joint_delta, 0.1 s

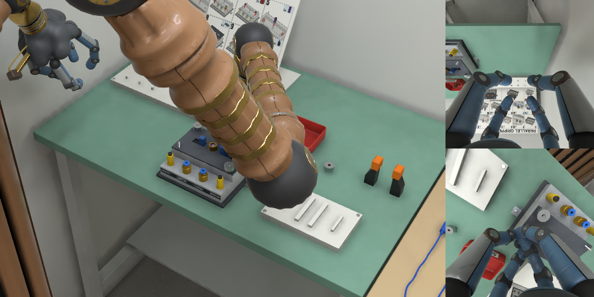R joints 42 30 -90 91 31 -91 -40, 563 -61 78, -1 1 -100, 3 100 1, 0, tips 0 -15 179, 12 -12 177, 10 -1 170, -3 21 171. L joints 9 -37 3 144 3 -79 -48, 380 303 221, 46 7 -88, -72 61 -33, 50, tips 0 35 179, 35 0 179, 0 -35 179, -34 0 179. Torso joints 645. Base. Camera -348 -800 1102, 56 50 -66, 67 -74 0

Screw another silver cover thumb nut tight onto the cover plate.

R497501502499501499500515t500502499i502509502m489524512r483475511 L500501500500500500500499t500500499i500500500m500500500r500500500 B500500500
